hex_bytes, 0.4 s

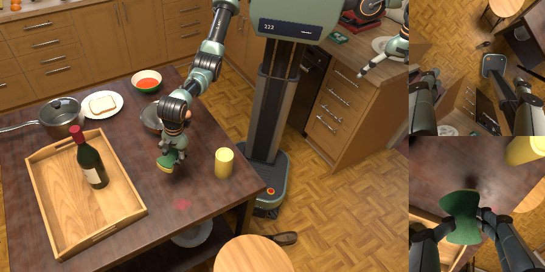R -95 817 612, -2 100 -2, 89 1 -46, 17, tips 0 -36 145, 12 -2 146, -12 -2 146. L 572 578 751, 0 100 0, -96 0 29, 126, tips 0 75 145, 12 -74 147, -12 -74 147. Camera 974, 0 75 66, 100 0 0

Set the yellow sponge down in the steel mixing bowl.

99868B7EC80172E881FB5800800800800800800800800800800800800800800800000800800800800800800800800800
